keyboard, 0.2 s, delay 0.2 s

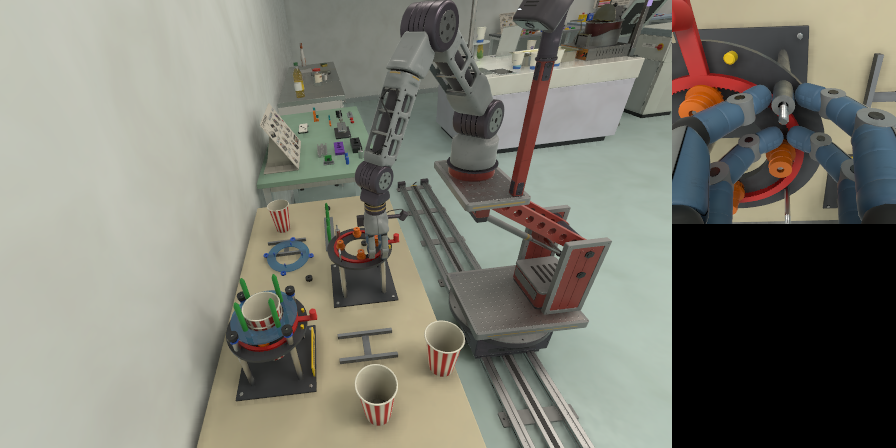R 55 650 786, -1 100 -1, 6 0 -100, 17, tips 18 -16 146, 18 16 147, -18 10 144, -18 -9 144. Base. Camera 830, -6 56 82, 99 11 0

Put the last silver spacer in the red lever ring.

> r12 z11 thumb 0 -3 0 index 0 3 0 middle 0 4 0 ring 0 -4 0
